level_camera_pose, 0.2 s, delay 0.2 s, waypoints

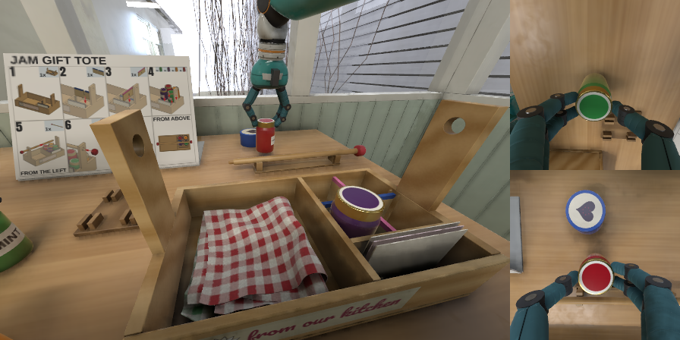R 29 118 479, -4 98 19, 97 0 25, 43, tips 0 -30 145, 12 30 147, -12 30 147. L -347 139 145, 10 99 1, -17 0 99, 43, tips 0 30 145, 12 -31 147, -12 -29 146. Base. Head -10 30. Camera 227, 0 50 87, 100 0 0
R507529370496598519597500525043t500500500i500500500m500500500 L413535286510599501483500599043t500500500i500500500m500500500 B500500500 E500500

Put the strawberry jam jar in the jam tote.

R510516362495598518597500525028t500521493i500481495m500482496 L413535286510599502484499599029t500478493i500518496m500517495
